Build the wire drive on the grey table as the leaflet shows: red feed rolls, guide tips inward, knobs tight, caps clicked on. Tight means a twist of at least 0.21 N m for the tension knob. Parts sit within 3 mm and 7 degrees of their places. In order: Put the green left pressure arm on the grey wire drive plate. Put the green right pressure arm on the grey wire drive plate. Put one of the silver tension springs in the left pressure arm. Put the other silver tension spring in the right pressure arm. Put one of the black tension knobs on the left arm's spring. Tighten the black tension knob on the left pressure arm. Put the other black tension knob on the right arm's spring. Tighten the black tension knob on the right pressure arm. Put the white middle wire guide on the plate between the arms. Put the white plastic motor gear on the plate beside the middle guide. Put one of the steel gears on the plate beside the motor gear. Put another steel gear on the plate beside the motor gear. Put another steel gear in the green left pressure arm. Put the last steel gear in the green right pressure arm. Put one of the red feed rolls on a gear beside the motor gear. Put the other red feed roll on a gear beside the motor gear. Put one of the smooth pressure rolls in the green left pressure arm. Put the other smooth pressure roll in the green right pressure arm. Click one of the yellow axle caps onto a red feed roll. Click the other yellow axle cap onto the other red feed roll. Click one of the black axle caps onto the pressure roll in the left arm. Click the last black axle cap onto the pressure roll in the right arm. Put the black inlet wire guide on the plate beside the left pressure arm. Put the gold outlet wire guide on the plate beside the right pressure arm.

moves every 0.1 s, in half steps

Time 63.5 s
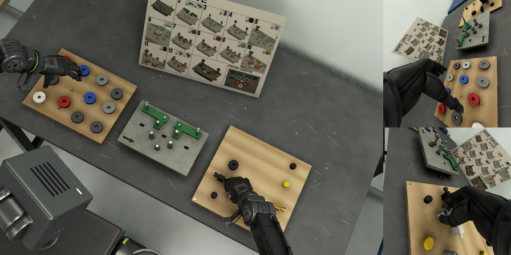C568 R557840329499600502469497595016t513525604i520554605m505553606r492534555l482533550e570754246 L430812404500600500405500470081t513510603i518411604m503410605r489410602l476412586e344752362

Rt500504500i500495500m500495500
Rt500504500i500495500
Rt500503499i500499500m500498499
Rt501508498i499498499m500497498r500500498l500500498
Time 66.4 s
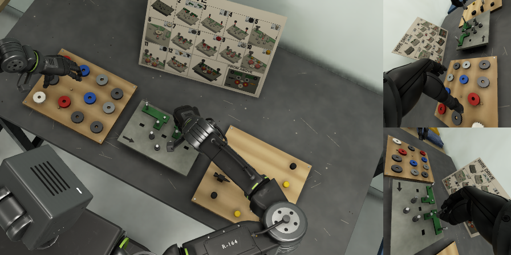C568 R515808372499600501469498595007t513529604i520549605m505548606r492536547l482535543e567747291 L430812404500600500405500469081t513510603i518411604m503410605r489410602l476412586e344753362

R410504587t500511496
R416506579
R426508572
R434510563
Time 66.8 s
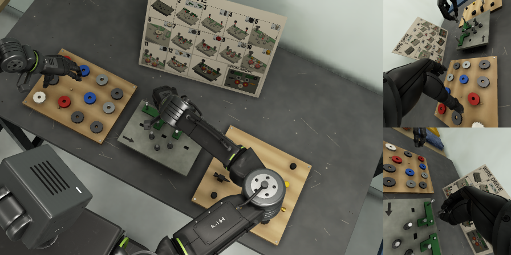C568 R500809386499600501469498595006t513529604i520549605m505548606r492536547l482535543e558749308 L429812404500600500405500469081t513510603i518411604m503410605r489410602l476412586e344752362

R445514553
R458518540
R473520527
R485522513
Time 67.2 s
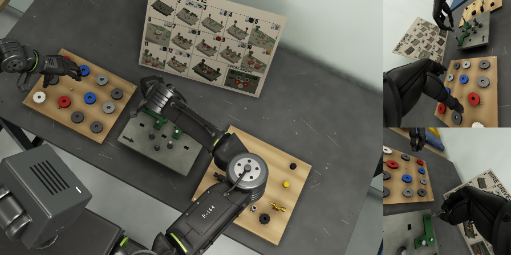C568 R492811394499600502469498595006t513529604i520549605m505548606r492536547l482535543e550751317 L429812404500600500405500469081t513510603i518411604m503410605r489410602l476412586e344752362

R495518504t499509497i500496499r500500499e487506512
R499514498t499507498i500497500m500495498e494504506
R501508497
Ri499497499r500500501
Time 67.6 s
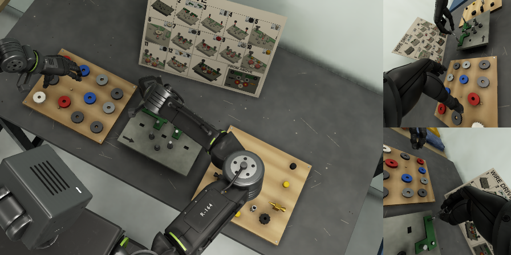C568 R491814395499600502469498595007t512529604i520549606m505548606r492536547l482535543e549752318 L430812404500600500405500470081t513510603i518411604m503410605r489410602l476412586e344753362

Rl500500501
hold
hold
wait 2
R503500495
